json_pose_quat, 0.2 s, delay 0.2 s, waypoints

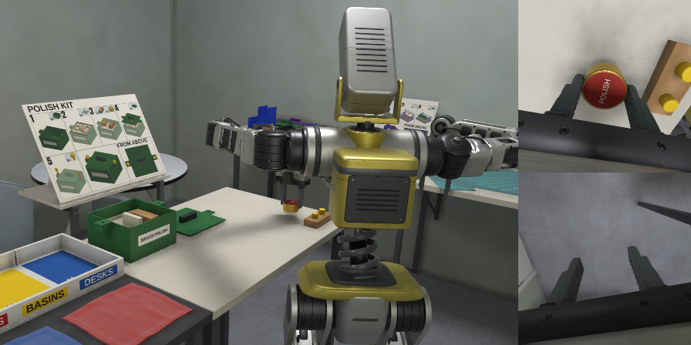R 271 -287 163, 0 0 -100, 42 91 0, 60. L 466 119 52, 1 0 -100, -59 -81 0, 54. Base. Camera -1132 303 610, 96 -4 -27, -3 -100 4
{"right": {"position": [0.271, -0.287, 0.163], "rotation": [0.000, 0.217, 0.976, 0.002], "gripper": 0.060}, "left": {"position": [0.466, 0.119, 0.052], "rotation": [0.001, 0.951, -0.310, 0.003], "gripper": 0.054}, "base": [0.000, 0.000, 0.000]}

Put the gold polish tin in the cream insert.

{"right": {"rotation": [0.000, 0.219, 0.976, 0.001]}, "left": {"position": [0.456, 0.129, 0.082], "rotation": [0.001, 0.950, -0.313, -0.001], "gripper": 0.040}}
